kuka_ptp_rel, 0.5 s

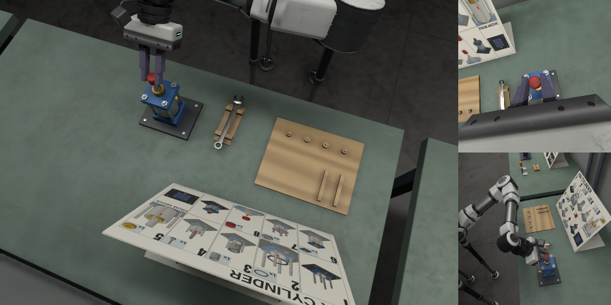R joints -29 107 77 123 107 95 -94, 688 -225 191, 62 0 -78, 0 -100 0, 23. Torso joints 603. Base. Camera 970 97 747, -29 -16 -94, -35 94 -5

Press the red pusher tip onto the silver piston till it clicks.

PTP_REL {A1 -0.09, A2 -0.92, A3 1.32, A4 0.43, A5 0.77, A6 -0.82, A7 0.05}
GRIP(0.0)
